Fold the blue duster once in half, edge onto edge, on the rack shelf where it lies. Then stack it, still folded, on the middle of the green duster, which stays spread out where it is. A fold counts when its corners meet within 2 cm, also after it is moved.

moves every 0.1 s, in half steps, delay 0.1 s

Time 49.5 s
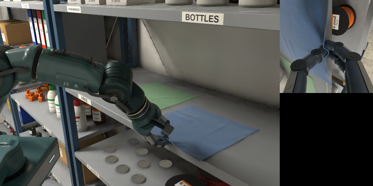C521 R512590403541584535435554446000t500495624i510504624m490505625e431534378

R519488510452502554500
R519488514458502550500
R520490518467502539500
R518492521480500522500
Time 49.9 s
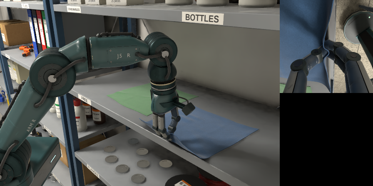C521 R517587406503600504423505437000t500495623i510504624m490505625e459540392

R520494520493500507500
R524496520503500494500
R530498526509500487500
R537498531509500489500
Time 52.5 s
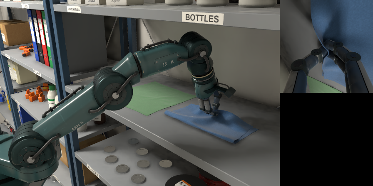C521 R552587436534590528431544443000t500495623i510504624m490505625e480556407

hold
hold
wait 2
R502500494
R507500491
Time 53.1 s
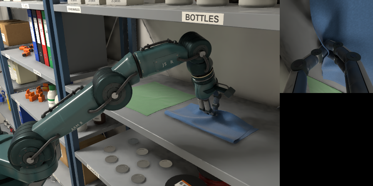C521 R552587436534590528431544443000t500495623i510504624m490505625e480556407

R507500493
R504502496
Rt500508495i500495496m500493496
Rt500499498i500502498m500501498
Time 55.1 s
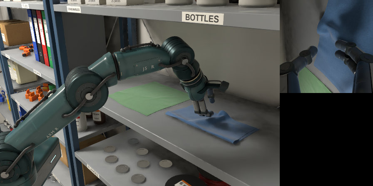C521 R546581433551575541475559423030t500478622i510521623m490521623e463551394

R470478496453416438500t500496500i500504500m500504500
R476482498441418443500t500496500i500504500m500504500
R484486499440422449500
R488490499444430454500
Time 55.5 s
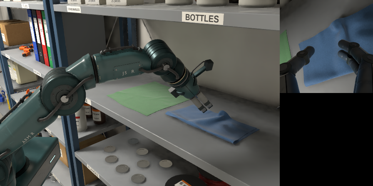C521 R541577433556569545546520413039t500473622i510526623m490526623e456550391

R492494499466456471500e500508498
hold
hold
R496498498500500500500
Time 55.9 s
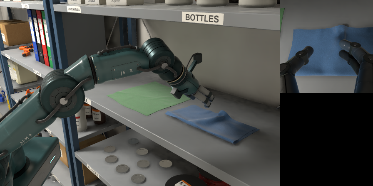C521 R541576433556569546563500423040t500472622i510527623m490527623e455552391

R496500500496496498500
R496502504477472486500
R495504508456448472500
R493510513441430467500
R491512517435420465500t500501500m500499500
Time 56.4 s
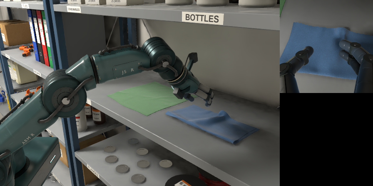C521 R540577434554571545576481438040t500472622i510527623m490527623e456552392

R491514519435414467500
R492514521435412471500e532514527
R492512521438410473500
R490512521440408475500i500499500
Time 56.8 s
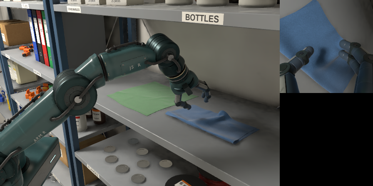C521 R539580438545580539584447510039t500473622i510527623m490526623e462554396

R490512521444404478500
R490512521446402480500
R491512519450400482500
R491512517453398486500e537514541
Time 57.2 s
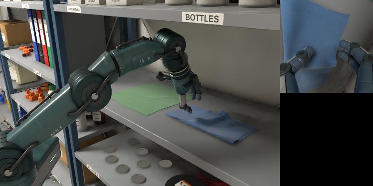C521 R537584443532590530533459585039t500473622i510526623m490526623e470554405

R493512515457398491500
R495514512460400497500
R495514510468410501500
R495514506476428504500
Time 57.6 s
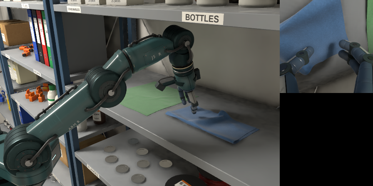C521 R536587446519596522469485594039t500473622i510526623m490526623e477556413

R494512500486458503500
R496510496494486502500
R496510494
R496508496t500503500i500498500m500498500
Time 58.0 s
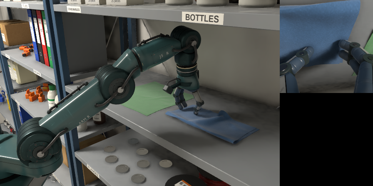C521 R536590447510598516439494579039t500473622i510526623m490526623e481557418

Rt500505499i500496499m500495499
Rt500511497i500491498m500491498
R500506500502500502500t500516496i500487497m500487497
R500506498504500502500m500489497
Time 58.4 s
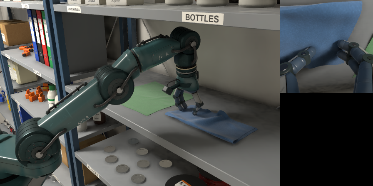C521 R535590447510598515439494579030t500478621i510523622m490522622e481557418

Rt500510498i500490499m500491498
R498502496502502502500t500507498i500492499m500492498
Rt500506499i500494500m500494499
Rt500505499i500495500m500495500
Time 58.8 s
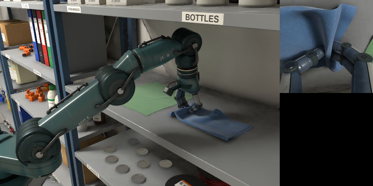C521 R536591447509598517439492579004t500492617i510510619m490510620e481558418

Rt500504499i500496500m500495500
R498502498502500500500t500505499i500496500
Ri500495500m500494499
Rt500506498i500495500m500494498
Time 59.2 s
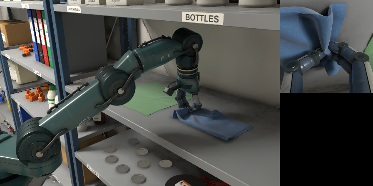C521 R536591447508598518439491579000t500494618i510507619m490507621e481558418

Rt500507497i500494499
Ri500494499m500494498
hold
Rm500493498
Rt500508497i500494499
R500502496502500500500i500493498
R498494498513500507500
R496486498525502512500t500509496m500493497
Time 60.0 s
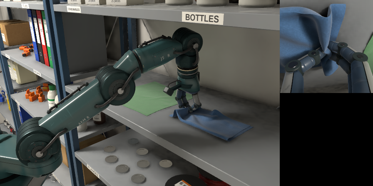C521 R536590447508598518439490579000t500494619i510507620m490506621e481558418

R494476500541506513500i500492498m500492497
R490470501553508514500
R486472501555508516500t500509496i500492497e503512444
R486478503548506518500i500491496
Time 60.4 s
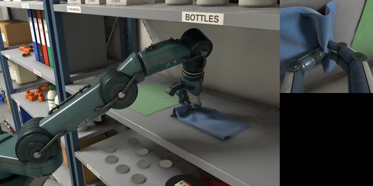C521 R535586448499587549445459572000t500494619i510507622m490506622e483558407

R492488503529504512500t500510495m500491496
hold
hold
hold
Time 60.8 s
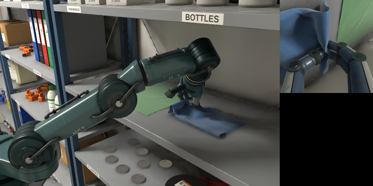C521 R534583449495577563450443565000t500495620i510507622m490506622e483560404

hold
hold
hold
R494500498
R494500498
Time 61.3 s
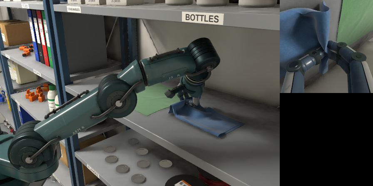C521 R534583449495577563450443565000t500495620i510507622m490506622e483560404

hold
hold
hold
R489498515497500506500
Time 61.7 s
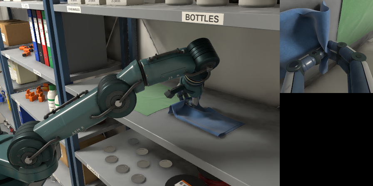C521 R534583449495577563450443565000t500495620i510507622m490506622e483559404

R481498534493500511500
R470500553493498509500
R463500559495500506500
R453498566
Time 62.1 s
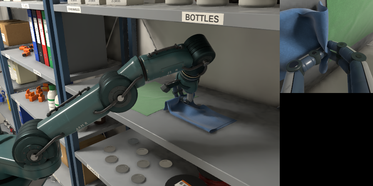C521 R529584460489580560454443568000t500495620i510507622m490506622e482558411

R445498569
R442498571
R442498571500498500500
R442498573500494500500
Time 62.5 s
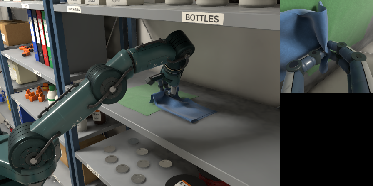C521 R517583476489580559454443568000t500495620i510507622m490506622e474554416

R440498571502494500500
R437500569502494500500e477502532
R439498563500494500500
R446500555
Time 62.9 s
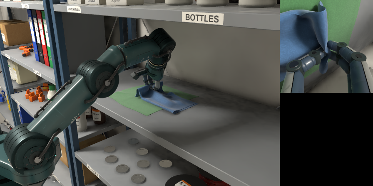C521 R506584490486580559451443566000t500495620i510507622m490506622e470554421

R456504546502496500500
R468510531
R481514516
R490512505
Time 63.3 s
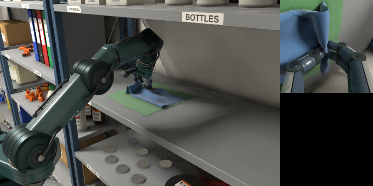C521 R498585499485579559449443564000t500495620i510507622m490506622e466554426

R494510498
hold
R496500498
hold
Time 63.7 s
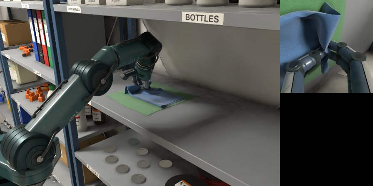C521 R497587499485579559449443564000t500495619i510507622m490506622e465555426

hold
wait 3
R498496498
hold
R498498498
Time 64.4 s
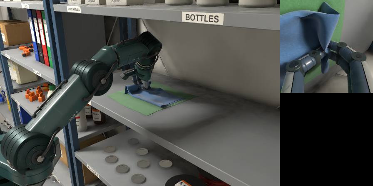C521 R497587499485579559449443564000t500495619i510507622m490506622e465555426

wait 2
R498498496498500498500t500508496i500492497m500493497
R498498498496500498500t500501499i500498499m500499499
R496498498496500496500t500492502i500506501m500507501
R496498498494500495500t500491502i500507501m500508501
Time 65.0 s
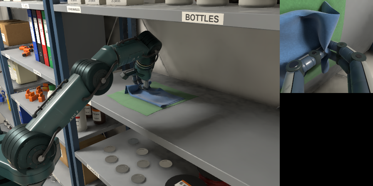C521 R498587499485580558449444565000t500494620i510507622m490506622e465554427

R496498498491500493500t500484502i500514501m500513501
R496498498489500491500t500493502i500506501m500506501
R496498498489500491500t500491501i500509501m500509501
R496496498489500491500t500496500i500504500m500505500
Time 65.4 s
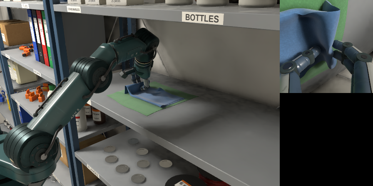C521 R497587499490585552446452569021t500481622i510517623m490517623e464553430

R496486498493502491500t500493500i500508500m500508500
R494476497497504486500t500497500i500503500m500503500
R489470491504512472500t500493500i500508500m500507500
R481464484511518457500t500497500i500504500m500504500
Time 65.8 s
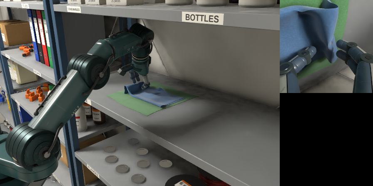C521 R497585500497588548444459572033t500476622i510523623m490523623e462551430

R461456467508520451500t500492500i500508500m500508500
R442452455500520452500t500497500i500503500m500503500
R428456448491516459500t500492500i500508500m500508500
R421462440482514471500t500497500i500504500m500504500
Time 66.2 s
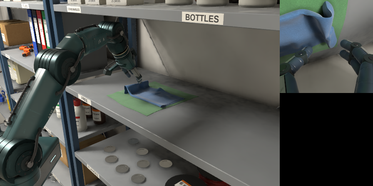C521 R489575492537580548444478580045t500470622i510529623m490529623e438541415

R425470440477512488500t500491500i500509500m500509500e447460462
R433476443476512498500t500497500i500504500m500503500e474462474
R454484458480508502500t500492500i500508500m500508500e491474483
R472492472486506499500t500494500i500506500e497484490
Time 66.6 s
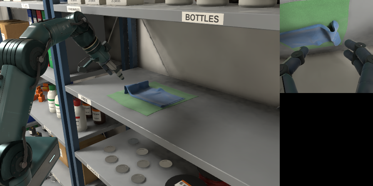C521 R475569481548581534449495586058t500463622i510536623m490536623e430535409

R485496485
hold
hold
hold
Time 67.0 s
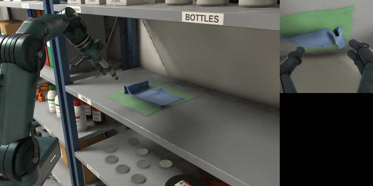C521 R472568477549583527451500587069t500458622i510541623m490541623e429533407

hold
hold
R498500498
R498500498
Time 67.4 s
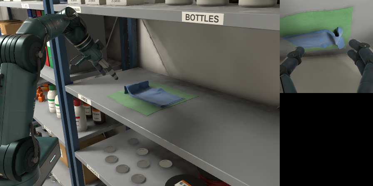C521 R472568477549583527451500587069t500457622i510541623m490541623e429533407

hold
hold
hold
hold
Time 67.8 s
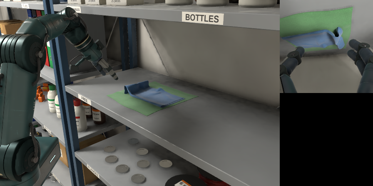C521 R472568477549583527451500587069t500457622i510541623m490541623e429533407

hold
hold
hold
hold
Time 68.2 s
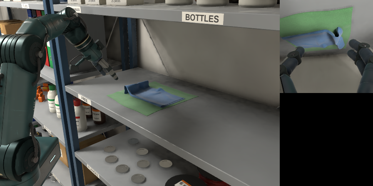C521 R472568477549583527451500587069t500457622i510541623m490541623e429533407

done
